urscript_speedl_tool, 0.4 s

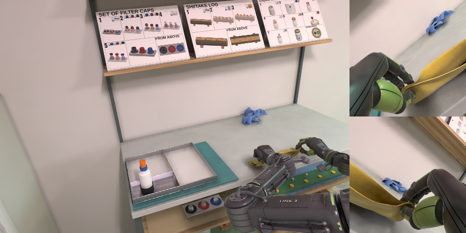R 557 643 926, -24 64 73, -20 -77 61, 0, tips 16 43 123, 22 56 126, 6 53 124, -10 43 56, -22 42 51. L 354 644 860, -5 86 52, 9 52 -85, 0, tips 16 -41 123, 22 -57 126, 2 -52 124, -10 -43 56, -22 -42 51. Base. Camera 699, -4 41 91, 100 9 0

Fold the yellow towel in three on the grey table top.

speedl(in_tool([-0.003, 0.118, -0.004, 0.51, 0.04, -0.05]), a=5) # right
rq_move(255) # right
set_thumb([0.000, 0.000, 0.000]) # right
set_index([0.000, 0.000, 0.000]) # right
set_middle([0.000, 0.000, 0.000]) # right
set_ring([0.000, 0.000, 0.000]) # right
set_little([0.000, 0.000, 0.000]) # right
speedl(in_tool([-0.014, -0.104, -0.040, -0.18, -0.03, -0.05]), a=5) # left
rq_move(255) # left
set_thumb([0.000, 0.000, 0.000]) # left
set_index([0.000, 0.000, 0.000]) # left
set_middle([0.000, 0.000, 0.000]) # left
set_ring([0.000, 0.000, 0.000]) # left
set_little([0.000, 0.000, 0.000]) # left
set_base([0.000, 0.000, 0.000])
